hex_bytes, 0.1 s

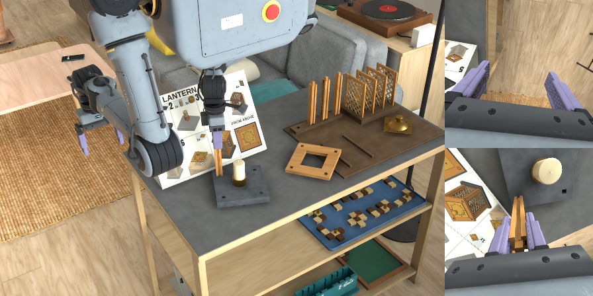R -69 988 1401, 0 100 0, 11 0 -99, 26. L -389 856 1230, 0 100 0, -88 0 -48, 94. Base. Camera 1966, -3 59 81, 100 5 0

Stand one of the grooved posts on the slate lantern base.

8008008008008008008D0800800800800800800000800800800
